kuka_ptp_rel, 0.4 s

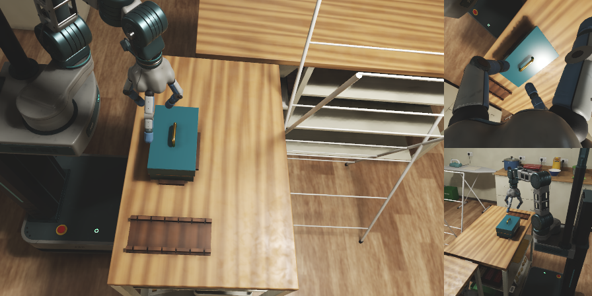R joints -71 107 2 101 0 77 -35, 384 -37 256, 1 0 -100, 100 -2 1, 52, tips 0 -36 157, 124 0 138, 0 35 158, -124 0 138. Torso joints 594. Base. Camera 492 -594 1011, 9 49 -87, 100 0 10

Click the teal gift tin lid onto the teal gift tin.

END
